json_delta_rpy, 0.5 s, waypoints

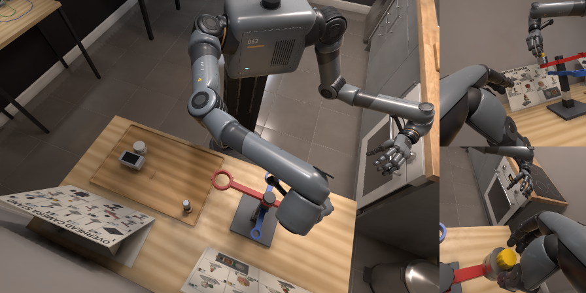R 651 -19 317, -4 -1 -100, -25 97 0, 43, tips 17 17 124, 26 76 125, 6 76 125, -13 40 66. L 494 354 208, 15 -73 -67, -68 41 -60, 96, tips 17 13 122, 29 -106 123, 6 -107 125, -18 -107 121. Base. Camera 795 -291 976, -50 9 -86, 16 99 1

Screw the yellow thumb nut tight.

{"right": {"position": {"x": -1.3, "y": -0.3, "z": 0.2}, "rotation": {"roll": -0.1, "pitch": 0.1, "yaw": 3.6}, "grip": 0.08, "thumb": {"thumb_x": 0.0, "thumb_y": 9.9, "thumb_z": 0.1}, "index": {"index_x": -0.9, "index_y": -15.2, "index_z": -1.5}, "middle": {"middle_x": 0.0, "middle_y": -11.9, "middle_z": -0.8}, "ring": {"ring_x": -0.2, "ring_y": 0.1, "ring_z": -0.6}}, "left": {"position": {"x": -0.7, "y": -0.4, "z": 0.6}}}
